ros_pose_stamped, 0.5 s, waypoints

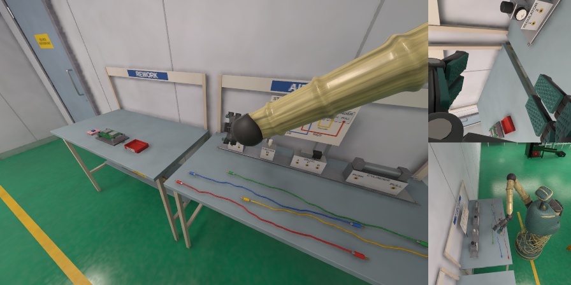R 676 112 321, 83 36 -44, -48 3 -88, 86. Base. Camera 136 25 600, 81 24 -54, 28 -96 0
pose: {position: {x: 0.6763, y: 0.1125, z: 0.3214}, orientation: {x: -0.653, y: 0.540, z: -0.241, w: 0.472}}
gripper: {position: 0.0862}
base: {forward: 0.0000, left: 0.0000, turn_left: 0.000}

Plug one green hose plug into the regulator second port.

pose: {position: {x: 0.6900, y: 0.1448, z: 0.2741}, orientation: {x: -0.832, y: 0.276, z: -0.289, w: 0.385}}
gripper: {position: 0.0781}
